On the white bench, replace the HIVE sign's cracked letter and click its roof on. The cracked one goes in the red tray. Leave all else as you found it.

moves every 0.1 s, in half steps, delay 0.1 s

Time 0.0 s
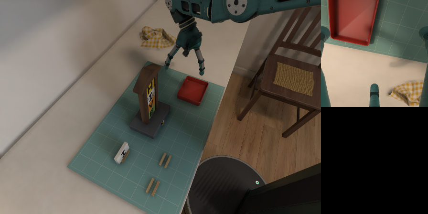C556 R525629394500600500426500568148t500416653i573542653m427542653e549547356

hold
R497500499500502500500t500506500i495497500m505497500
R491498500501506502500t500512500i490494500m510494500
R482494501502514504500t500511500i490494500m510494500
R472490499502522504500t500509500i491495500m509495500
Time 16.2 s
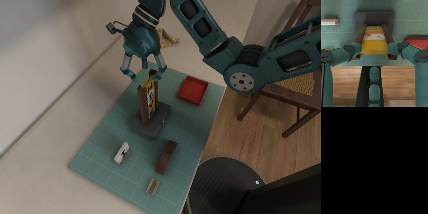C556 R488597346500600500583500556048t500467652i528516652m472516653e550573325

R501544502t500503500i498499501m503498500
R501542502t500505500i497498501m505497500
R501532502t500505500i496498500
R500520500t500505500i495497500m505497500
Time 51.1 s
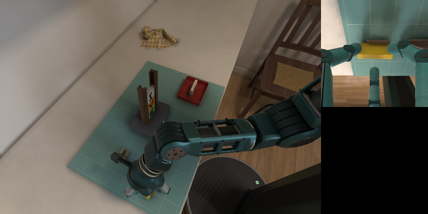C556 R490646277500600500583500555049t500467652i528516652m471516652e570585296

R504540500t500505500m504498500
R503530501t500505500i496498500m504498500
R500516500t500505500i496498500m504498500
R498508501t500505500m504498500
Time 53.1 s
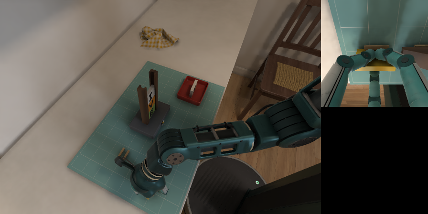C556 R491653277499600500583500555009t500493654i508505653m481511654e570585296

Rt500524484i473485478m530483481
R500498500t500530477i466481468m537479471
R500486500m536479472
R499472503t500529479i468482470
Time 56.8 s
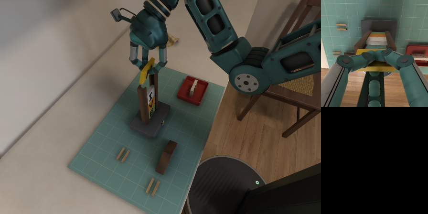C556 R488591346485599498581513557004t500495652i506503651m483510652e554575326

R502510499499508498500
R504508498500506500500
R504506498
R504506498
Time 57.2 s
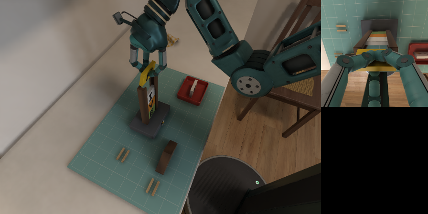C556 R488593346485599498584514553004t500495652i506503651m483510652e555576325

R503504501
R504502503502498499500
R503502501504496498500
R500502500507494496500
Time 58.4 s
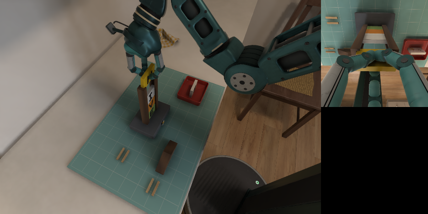C556 R488596345500600500581500558004t500495652i506503651m483510652e550573325

hold
hold
R500502500
R500514500502500499500
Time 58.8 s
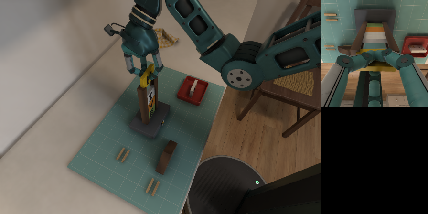C556 R487597346504600498582498558004t500495652i506503651m483510652e548571326

R501528502503500496500
R500538500
R502544499
R502538499
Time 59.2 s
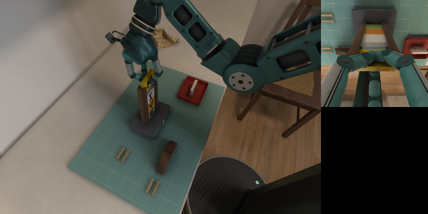C556 R487603346505600499582496558004t500495652i506503651m483510652e549572325

R502526499
R502516499
R502510499t500522485i475485479m528484481
R500506500t500508495i491495494m510494495
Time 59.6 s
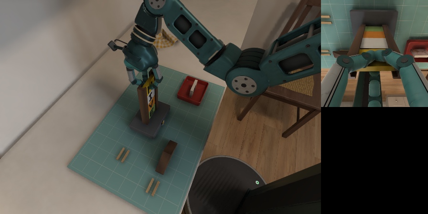C556 R487609346505600499582496558004t500495652i506503651m483510652e551574324

R501504502t500499500i501500500m499500500
Rt500499500
Rt500499500i501501500m499501500
Rt500498500i501501500m499501500
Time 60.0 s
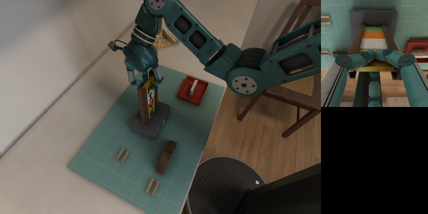C556 R487609346505600499582496558009t500493653i508505652m481511653e551574324

Rt500493500i505503500m496502500
Rt500483499i510506500m491505499
Rt500478498i515508500m486508499
Rt500481499i516509500m486508500
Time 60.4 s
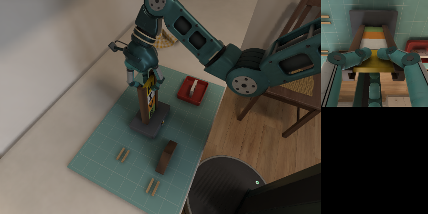C556 R488609346505600499581496558026t500481653i514508652m475514652e551574324

Rt500490500m492505500
Rm498501501
Rm502499500
Rm503498500
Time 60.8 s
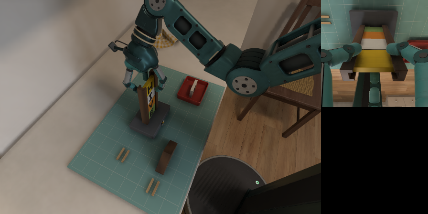C556 R487609346505600499581496558054t500467652i527516652m465520653e551574324

Rm504498500
R500498500m504498500
R500488500m504498500
R501476502m503498500
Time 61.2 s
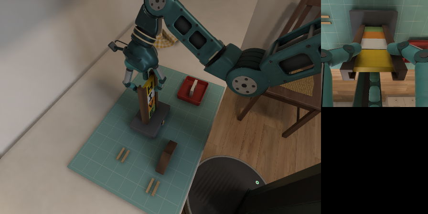C556 R488609346505600499581496558051t500467652i528516652m469518652e551574324

R501458502
R502444499t500497500i503502500m498501500
R505444488t500491500i508505500m492504500
R511452474500500500500t500486500i513507500m488507500
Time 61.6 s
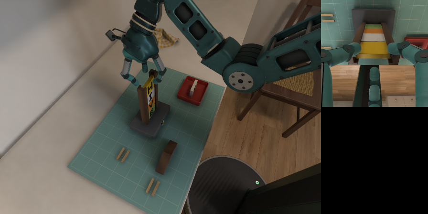C556 R488599346505600499582497558052t500465652i529517652m470517652e549572325

R523468449499500503500m490506500
R537488430498502505500
R545518423496502505500
R544546426494502506500
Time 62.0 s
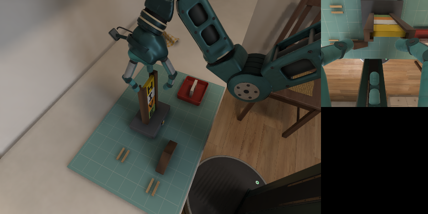C556 R494594334501600499582500557077t500453652i540523652m460523653e552575321

R536568435494502506500
R526580443493500504500
R514584447493500504500
R506586449494500506500
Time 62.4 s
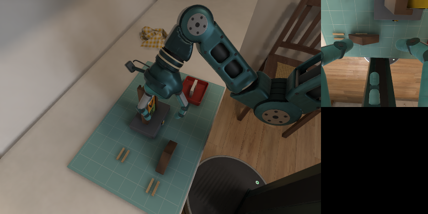C556 R501609319498600494582505557078t500452652i541524652m459524652e567584310

R500588450492500507500
R498588451492500507500
R499586460492500507500
R501582472492500507500
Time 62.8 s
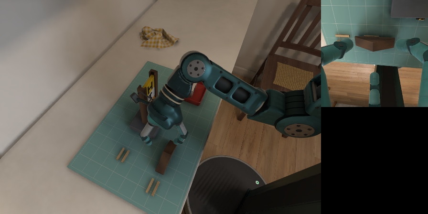C556 R501629308494599489582511556078t500452652i541524652m459524652e578587304

R503566485
R502550492496500502500
R501532497
R501518502
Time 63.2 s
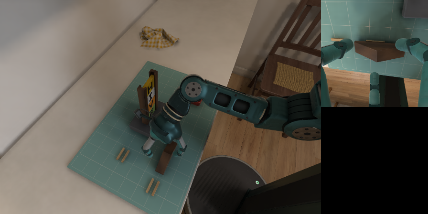C556 R501642305492599485582515556078t500452652i541524652m459524652e582587302

R501508502
hold
hold
R503506496
R507516496
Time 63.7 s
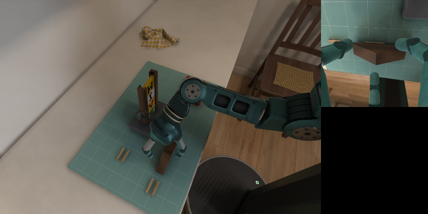C556 R501644305492599485582515555078t500452652i541524652m459524652e582587302

R510530497497500499500
R507540501t500503500i498499500m502499500
R504536503t500505500i496498500m504497500
R500528500
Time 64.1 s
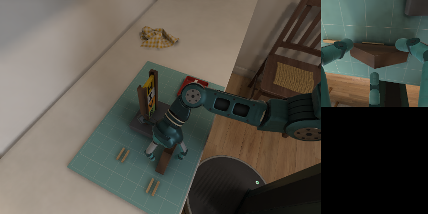C556 R503650305492598484582515555078t500453652i541524652m459524653e583587302

R499518498t500505500i496498500m504497500
R500510500t500504500i496498500m504497500
Rt500504500i496498500m504497500
Rt500504500i496498500m505497500
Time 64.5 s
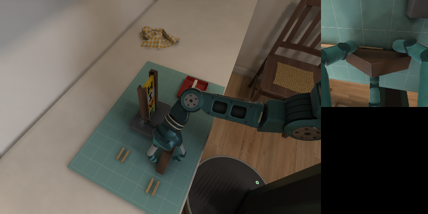C556 R503654305492598484582515555066t500459652i536521652m464521653e583587302

Rt500504500i496498500m505497500
Rt500504500i496498500m505497500
Rt500504500i496498500m505497500
Rt500504500i496498500m505497500
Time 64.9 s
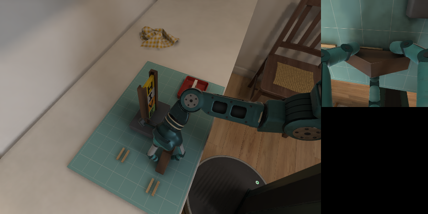C556 R503654305492598484582516555055t500464652i532518652m470517653e583587302

Rt500504501i496498501m505497500
Rt500504501m501500500
Rt500505500i496498500
Rt500507499i495497499
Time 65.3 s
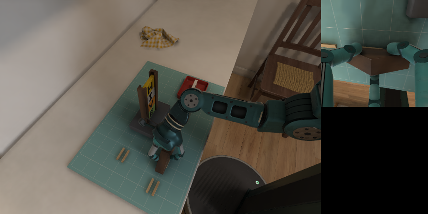C556 R503654305492598484582515555047t500468653i528516653m473516653e583587302

Rt500507499i495497499
Rt500506499i496497500
Rt500501500i496498500
Ri496498500
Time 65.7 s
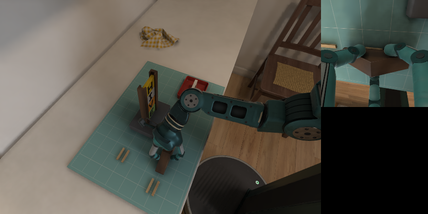C556 R503654305492598484582515555041t500475653i523513652m471517653e583587302

Rt500499500i495497500
Rt500502500i498499500m503498499
Rt500513495i486492493m517490493
Rt500523489i473485483m530482484
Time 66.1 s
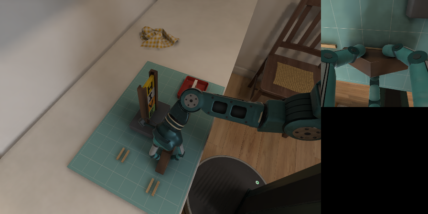C556 R503654305492598484582515555039t500474653i521512653m471517653e583587302

Rt500528483i466481474m539478475
Rt500523487i471483478
Rt500517490i475485480
Rt500513493i477487482
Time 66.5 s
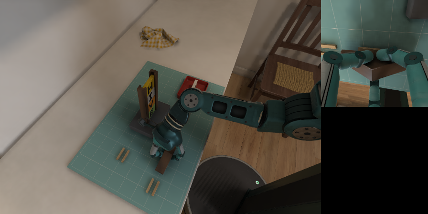C556 R503654305492598484582516555023t500490646i510506648m468518653e583587302

Rt500512493
hold
R502498499
R502488499
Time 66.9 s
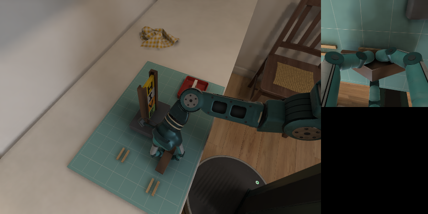C556 R502654305492598484582516555022t500491646i510506647m468519653e583587302

R502472499
R499446503503500501500
R497424506504500503500
R496408514505498504500
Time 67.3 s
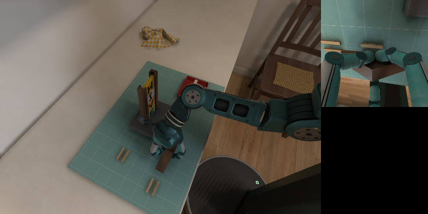C556 R503648305492598485582515555022t500491646i509505647m468519653e584587302

R494398523505498504500
R491400539503498505500
R490404549
R492410552500500504500
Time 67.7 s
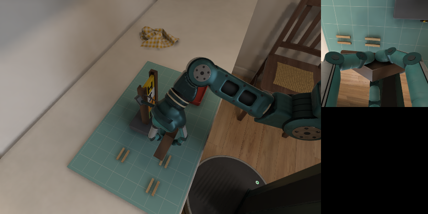C556 R501627310488598488580517557021t500491646i509505647m468519653e582587303

R494414553500502504500
R493416558497502504500
R489416565497500504500
R483420570498500505500
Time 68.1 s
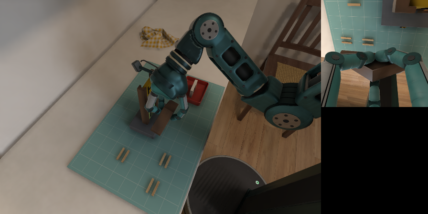C556 R500607322484598487580520556021t500491645i509505647m468519653e573585309

R476424574498500505500
R465442574498500505500
R455460568497500506500
R458482552497500506500
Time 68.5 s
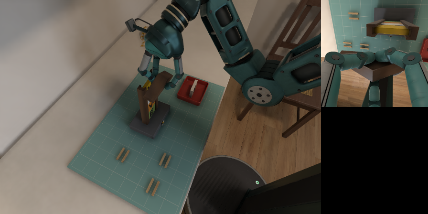C556 R495591338480597486579525556021t500492645i509505647m467519653e561579323

R467500536497500506500
R479508520
R491510509
R497506504
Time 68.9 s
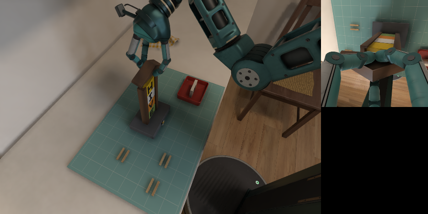C556 R487590347476596483578529555021t500492645i509505647m467519653e556575329

hold
R500500500
hold
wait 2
R497500499501500497500
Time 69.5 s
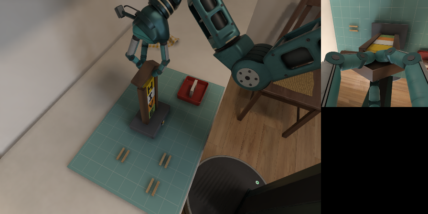C556 R487591347476596483578529555021t500492645i509505647m467519653e557575329

R496500500505498493500
R493502499508496489500
R495506498507496487500
R497510499504500491500
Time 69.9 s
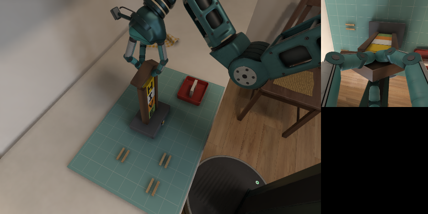C556 R486591347482597486578522558021t500492645i509505647m467519653e554574329

R500508500503504494500
R502508499503508496500
R504508498
R504506500500504500500
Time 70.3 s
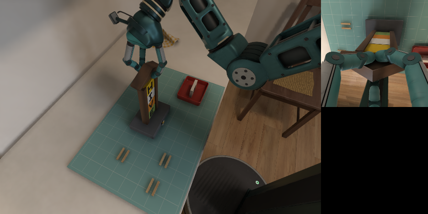C556 R486594347486598489581518555021t500492645i509505647m467519653e553573328

R504506500
hold
R503502501502498499500
R504502503504496498500
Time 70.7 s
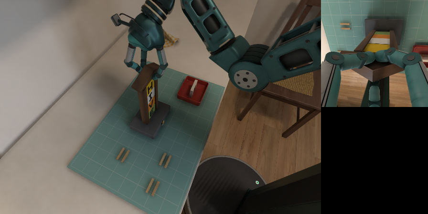C556 R486595347486598489582518555021t500492645i509505647m467519653e554574327

R502502499505494497500
R500502496509492495500
R500504496509494495500
R496504497505494493500
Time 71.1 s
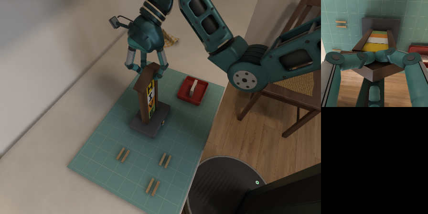C556 R487595347489599494580513559021t500492645i508505647m467519653e553574327

R493506499498498488500
R491506500492500481500
R490508503492500481500
R492508502493502483500
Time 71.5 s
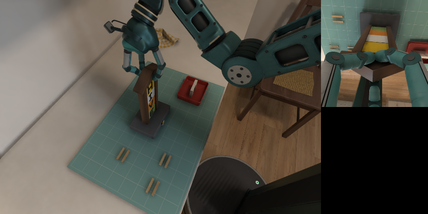C556 R486597346500600491580505560021t500492645i508505647m467519653e549571328

R495506503495502491500
R498506501498500496500i480488484
hold
R497504499
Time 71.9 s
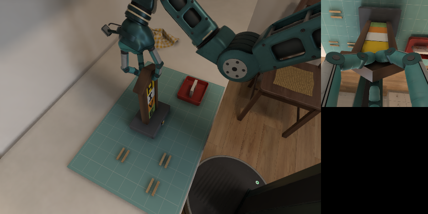C556 R485598347506599489580502560020t500492645i508505647m467519653e545568330

hold
hold
R497500499
R497498499
hold
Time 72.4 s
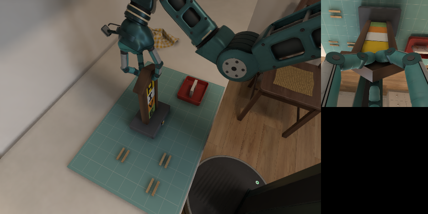C556 R485598347507599489580501560020t500492645i508505647m467519653e545568330

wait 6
Rt500506496i484491487m539477478
Rt500488503i502501499m522487491
Rt500471507i525514505m500500498
Rt500464508i533519506m492505499
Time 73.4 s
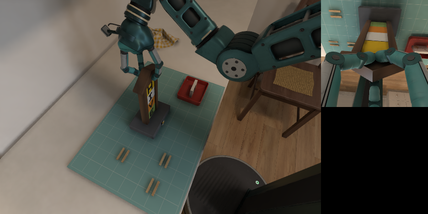C556 R485598347507599488580501560021t500491645i508505647m467519653e545568330

Rt500467504i534520504m489506499
Rt500484500i517510501m490506499
Rt500495500i505503500m496502500
hold
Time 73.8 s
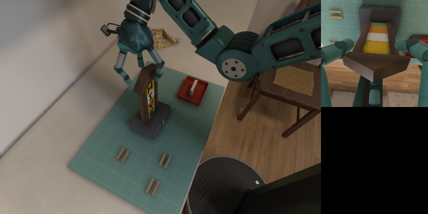C556 R485597347506599489580502560080t500451652i542524652m458524652e545568330

R502492499m502499500
R502480499
R500462500m501499500
R501446502
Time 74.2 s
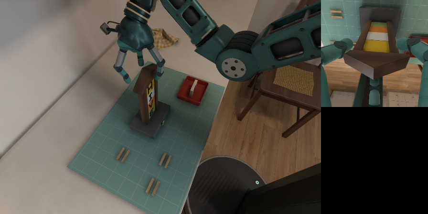C556 R485595347506599489580502560080t500452653i542524652m458524652e544567330

R503450501500500504500t500494499i505503500m495503500
R504470498503502510500t500489499i510505500m490506500
R510480493505502518500t500484500i514508500m486508500
R518478488510502527500t500484500i514508500m486508500
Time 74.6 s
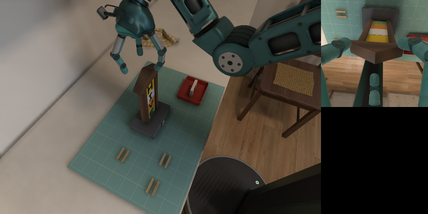C556 R485586347502599490580504559090t500446652i546526653m454526652e543566332

R531472486514502531500
R542466482516500530500t500495500
R542468482515498528500
R535474485514498526500
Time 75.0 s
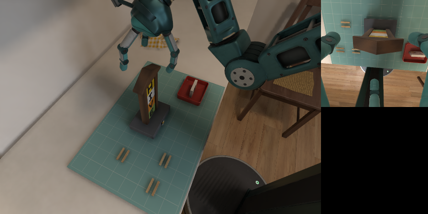C556 R491580344480598500579516560120t500431652i559534653m441534652e553574327

R527480488512500523500
R522484490509500518500
R516488491506498511500
R511492494503500505500
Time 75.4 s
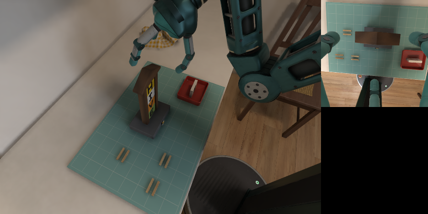C556 R497574341463592509575524562121t500431652i559534653m441534652e561579323

R506496499502500504500
hold
hold
hold
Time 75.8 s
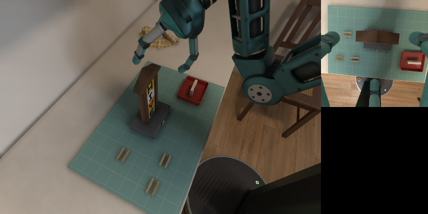C556 R499573340460591511574525563121t500431652i560534653m441534652e563580322

hold
hold
hold
hold
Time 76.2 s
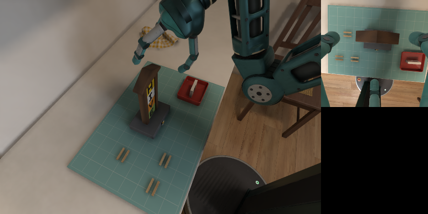C556 R499573340460591511574525563121t500431652i560534653m441534652e563580322

hold
hold
hold
hold
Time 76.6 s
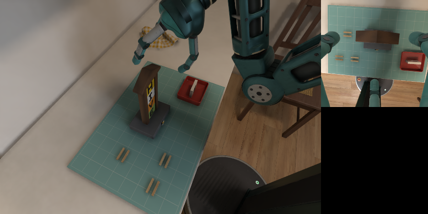C556 R499573340460591511574525563121t500431652i560534653m441534652e563580322

done
